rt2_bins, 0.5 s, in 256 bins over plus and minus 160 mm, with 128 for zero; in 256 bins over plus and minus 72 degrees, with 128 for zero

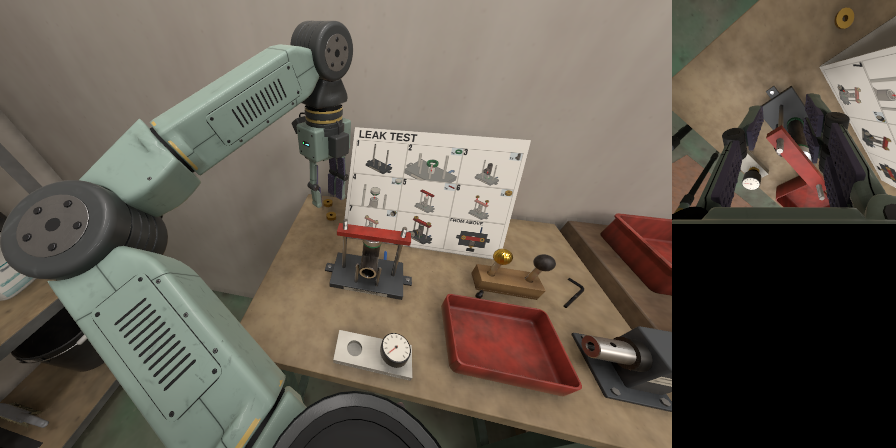R 646 119 201, 0 -1 -100, 82 -58 0, 43. Base. Head 11 41. Camera 238 17 484, 74 15 -66, 20 -98 0

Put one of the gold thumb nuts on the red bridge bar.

0 153 153 117 128 128 98 164 128 128 128 128 128
